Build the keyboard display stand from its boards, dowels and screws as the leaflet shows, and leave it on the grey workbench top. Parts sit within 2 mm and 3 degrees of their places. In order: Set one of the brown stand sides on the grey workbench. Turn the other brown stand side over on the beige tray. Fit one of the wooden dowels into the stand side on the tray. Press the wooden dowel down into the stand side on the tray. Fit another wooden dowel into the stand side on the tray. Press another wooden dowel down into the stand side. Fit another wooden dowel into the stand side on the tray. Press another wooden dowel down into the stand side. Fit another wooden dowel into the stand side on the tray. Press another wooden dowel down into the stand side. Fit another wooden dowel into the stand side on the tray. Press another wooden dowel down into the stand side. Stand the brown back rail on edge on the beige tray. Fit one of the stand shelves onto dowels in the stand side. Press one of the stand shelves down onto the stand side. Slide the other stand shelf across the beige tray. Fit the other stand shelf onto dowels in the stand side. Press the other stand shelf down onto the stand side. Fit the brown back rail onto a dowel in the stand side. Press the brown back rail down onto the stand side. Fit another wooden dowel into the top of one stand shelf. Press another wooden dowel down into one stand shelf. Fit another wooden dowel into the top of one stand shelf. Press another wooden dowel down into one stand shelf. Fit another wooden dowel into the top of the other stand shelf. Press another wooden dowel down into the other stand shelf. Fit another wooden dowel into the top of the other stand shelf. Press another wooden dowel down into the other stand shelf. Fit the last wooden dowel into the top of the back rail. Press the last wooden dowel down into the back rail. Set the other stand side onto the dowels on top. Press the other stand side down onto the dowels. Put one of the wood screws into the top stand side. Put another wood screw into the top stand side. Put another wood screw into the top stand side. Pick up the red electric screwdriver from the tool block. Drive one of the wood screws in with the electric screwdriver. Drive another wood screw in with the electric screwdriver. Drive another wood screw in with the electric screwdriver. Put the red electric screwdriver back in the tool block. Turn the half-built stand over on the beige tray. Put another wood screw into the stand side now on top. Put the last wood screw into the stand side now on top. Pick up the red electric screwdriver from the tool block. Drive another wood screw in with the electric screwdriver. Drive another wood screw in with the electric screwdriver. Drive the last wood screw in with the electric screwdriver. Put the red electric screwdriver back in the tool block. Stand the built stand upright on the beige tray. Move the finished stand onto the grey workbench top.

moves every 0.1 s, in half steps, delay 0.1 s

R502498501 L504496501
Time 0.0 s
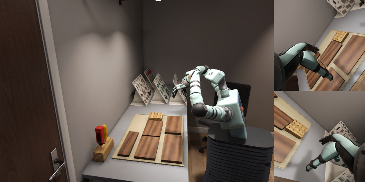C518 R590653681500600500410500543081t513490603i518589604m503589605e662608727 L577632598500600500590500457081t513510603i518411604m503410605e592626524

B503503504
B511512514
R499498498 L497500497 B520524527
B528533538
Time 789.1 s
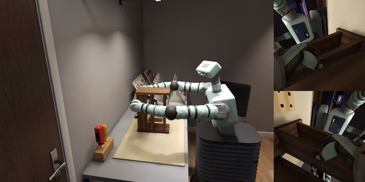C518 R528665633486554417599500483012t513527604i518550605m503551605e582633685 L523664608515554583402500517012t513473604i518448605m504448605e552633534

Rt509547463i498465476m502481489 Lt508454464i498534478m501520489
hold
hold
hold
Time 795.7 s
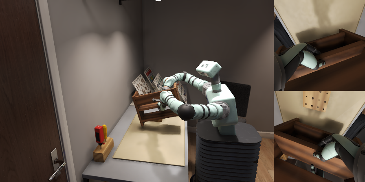C518 R541651630435517426530595495011t513528603i518551606m503552605e612620717 L536651606464517592470405506011t514470603i518447605m504446606e567617498

R506514502503500518500 L502514499503498518500
R506518500502500515500m501478487 L505518497504500516500
R506522500500500515500e501510502 L506520495504500514500
R506520500502500515500 L506520495502500513500
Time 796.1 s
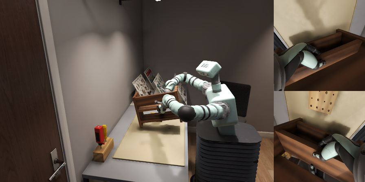C518 R541656630433509427516599498011t515528604i518551606m504552605e613622718 L536656606461509592484401503011t515471603i517447605m504447605e567620497

R506520502502500513500 L505520497502500513500
R506520502501500511500 L505518497502500513500t507457466m500523487
R506520502500500508500 L505518497504500509500
R506518500500500508500 L505516497502498507500
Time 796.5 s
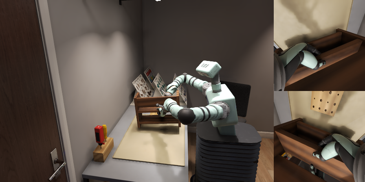C518 R541662630432504426506600499011t515528604i518551606m504552605e613626719 L536662606461504592494400502011t515471603i517447605m504447605e566624497

R506508500 L505508497
L505498497501500502500
R504494501
hold
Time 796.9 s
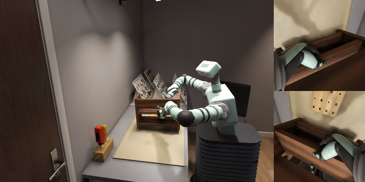C518 R541664630432502426504600499011t515528604i518551606m504552605e613627719 L536664606461503592497400501011t515471603i517447605m505447605e566626497

hold
Rt508545466
hold
hold
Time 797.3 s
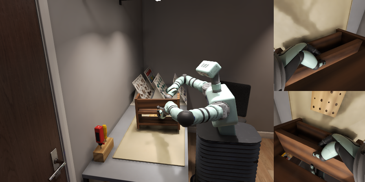C518 R541665630432502426504600499011t515528604i518551606m504552605e613627719 L536664606461503592497400502011t515471603i517447605m505447605e566626497

R506504502499500502500 L505504497
R506516500501500504500 L505516497501500502500e496514505
R504520499501502504500 L505520497503500505500e496518505
R504518501499502504500 L505518497503500505500e497520503
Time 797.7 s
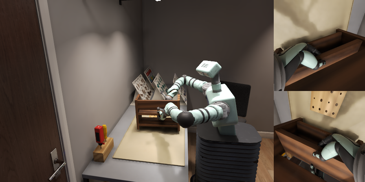C518 R541668630432501426502600500011t515528604i518551606m504551605e613629719 L536667606461502592498400501011t515471603i517447605m505447605e566627497

R504512501499500504500 L505512497e496518505
R504506499 L503506497e497512503
R506504500 L505504497e498510501
R506504500 L505504497t506457467i498536476e498508506
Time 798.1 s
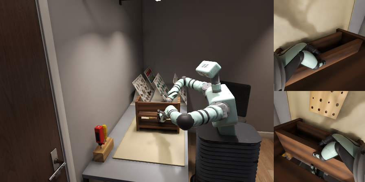C518 R541672630432500426500600500011t515528604i518551606m504552605e612632720 L536672606461501592499400501011t515471603i517447605m505447605e565630497

R504504501 L505502497e498506506
R506502502 L505502497e498508506
R506500502 Le498508501
L503496497
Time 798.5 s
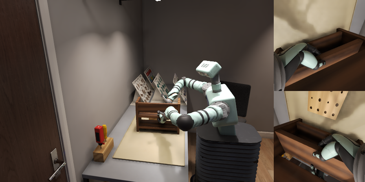C518 R541674630432500426500600500011t515528604i518551605m504551605e612634720 L536673606461501592499400500011t514471603i518448605m505447605e565632497

Rt507545466m500479488
hold
R504496499t505539477i499470483m500484492 L503500497499500502500t505463477i498529484m500518491
Rt501515495i499489496m500494498 Lt501486495i499511496m500506497
Rt500499500i500501500m500501500 Lt499500500i500499500m499499500
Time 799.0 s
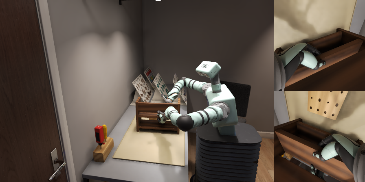C518 R541674631432500427500600500011t514527604i518551605m504551605e612634720 L536673606461500592500400501011t514471603i518448605m506448605e565632497

Lt500500499i500498500m497498500
Rt501499500i500501500m500501500 Lt500500499i500498500m499498500
R502498499t500498499i500501499m500501499 Lt500501499i500498500m499498500
Rt500494499i500504499m500505499 Lt500506500i500495500m500495500
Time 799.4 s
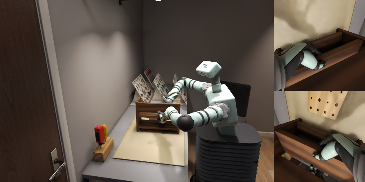C518 R541674631432500426500600500016t514525604i518554606m504554605e612634720 L536673606461500592500400501016t514474604i518445605m505445605e565633497

Rt499491500i500509499m500510499 Lt499509500i500493500m499493500
Rt499493501i500507500m500507501 Lt499508501i500496500m499496500
Rt499497501i500503500m500502501 Lt499504501
hold
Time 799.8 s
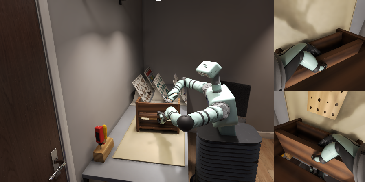C518 R541674630432500427500600500031t514518604i518561605m504562605e612635720 L536674606461501592500400501029t513481604i518440605m504439605e565633497

Rt499501500
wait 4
R500496500m499500500 Lt499501500
hold
hold
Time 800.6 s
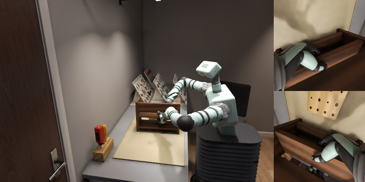C518 R541674631432500427500600500030t513518604i518561605m504561605e612635720 L536674606461500592500400501029t513481604i518440605m504439605e565633497

Lt499502501
hold
R503496503 L503496497
R505496518e513486506 L499496481
R510496536 L494496463t499501500
R514496552 L493496446t500500499
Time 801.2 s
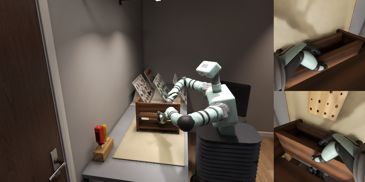C518 R541674632432500427500600500030t513518604i518561605m503561605e614633720 L536674604461500592500400501031t512483605i518440605m504439605e566632495

R516498561 L491498437i500499500
R515494565501502496500 L488496434497502503500
R516490561503504490500t500499500i500501500m500501500 L485492437493508508500m500499500
R518484545503506484500 L482484453487514515500
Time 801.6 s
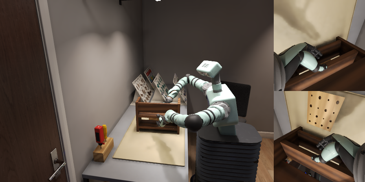C518 R544673647431502427502600500030t513518604i518561605m503561605e627626726 L533673589463501593502400502031t512483604i518439605m504439605e577624484

R521478527503506476500m500502500e513488499 L479476471483520522500t501501500i500499500m500498500e513462499
R521472512504508472500i500501500e507470496 L478472483481522524500e503480505
R522468504504508472500t500499500i500501500 L479468492481522524500t500501500i500498500e500480506
R522460496503508474500 L480464496483524524500t500501500
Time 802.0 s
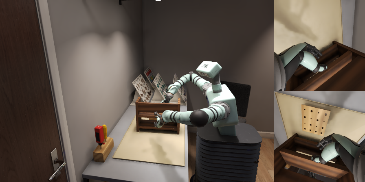C518 R548669653429516432520598502033t513517604i518562605m503562605e631619726 L528669583476509597519403513033t513483604i518438605m504438605e580618484

R523458492503508474500t500498500i500502500m500501500 L478460504481524524500t500502500m500499500
R525456486506508473500 L476456510481522524500
R524454482506508473500t500498500m500502500 L475454516481522524500i500499500m500498500
R524450476504510472500 L475452520481522524500
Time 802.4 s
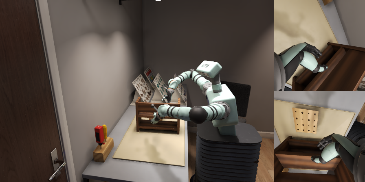C518 R553661651430533437540592503036t513515604i518564605m503563605e630614724 L523661584491520598539410522036t513485604i518437605m504437605e577615488

R523448471504510472500t500498500i500501500 L476450524483522524500t500501500i500498500
R526448468504508472500 L475448528483522524500m500499500
R525448464503508474500i500502500m500501500 L474448532481522524500t500502500m500499500
R524450461503508474500i500501500 L475448535481522524500
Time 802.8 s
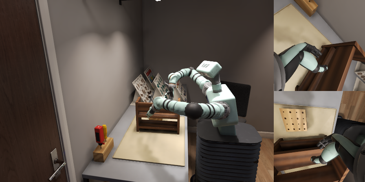C518 R559651646434549443559581502038t512514604i518565605m503565605e624608719 L518651590504533594558423525038t513486604i518435605m504435605e572611495

R524450459504508472500t500499500i500502500m500502500 L475448536483522524500t500502500i500499500m500499500
R525450457504508472500i500501500 L476450541483522524500m500499500
R523452455503508474500t500498500i500501500e464464460 L476452541483520524500t500502500i500498500m500498500
R523454455503510474500i500501500e464466458 L478454541483520524500t500501500
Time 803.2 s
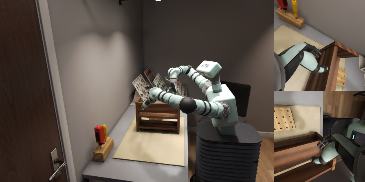C518 R563642638441562448573569500041t512513604i518566605m503566606e618603714 L513642597512546588573436524041t513487604i518434605m504434605e568607503

R523456457503510474500m501501499 L480454542483522524500t500502500
R523460457503508474500i500501500 L479458544481522524500t500501500m500499500
R521464456503508474500t500499500i500501500m500501500 L479462544481520524500i500499500
R520468458503508474500 L480466542483522524500
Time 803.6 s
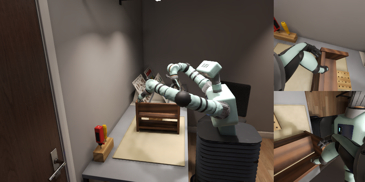C518 R569632627454577455587550496043t512512604i518567605m504567605e608595703 L507632608517563576588456517044t512489604i518433605m504432605e563601519

R520472458503508474500 L482472541483522524500
R518478459503508474500 L483476537483520524500
R517484463503508474500 L484482535483520524500
R516490467501510473500 L486488533483522524500
